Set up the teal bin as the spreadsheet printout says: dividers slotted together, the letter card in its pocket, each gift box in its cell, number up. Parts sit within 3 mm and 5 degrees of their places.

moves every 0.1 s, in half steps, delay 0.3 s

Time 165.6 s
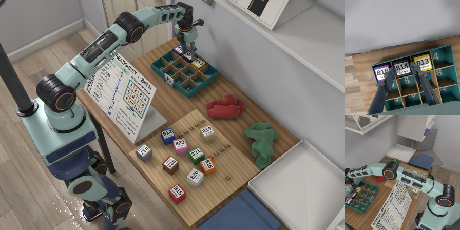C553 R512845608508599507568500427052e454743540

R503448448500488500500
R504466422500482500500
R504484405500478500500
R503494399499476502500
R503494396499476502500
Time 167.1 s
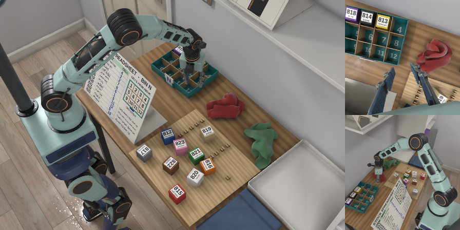C553 R517830541504599512596499472052e459705492

R477502405499472502500
R458502408500468500500
R441504418500468500500
R430504425499468502500
R426504432499468502500e465476446
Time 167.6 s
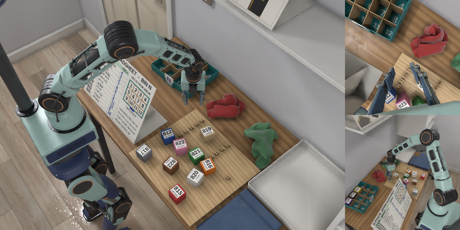C553 R512831515501599512600499498052e456701474

R423502432499466502500
R428506436499468502500
R438512443499472502500
R461526462499482502500
R481538482500492503500
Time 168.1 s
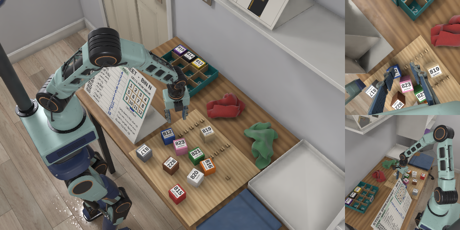C553 R493832496497599511596499529052e446694460

R493538493
R500526497500500500500
R501512498
hold
hold
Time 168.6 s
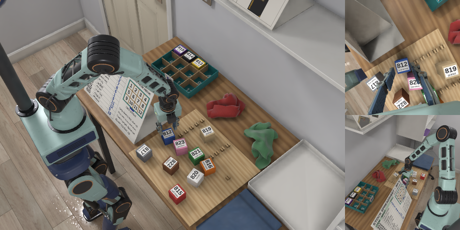C553 R487840490496599511593500537052e449697457

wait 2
R500508500500500500514
R500514500
R501518498
R501518498
R500514500
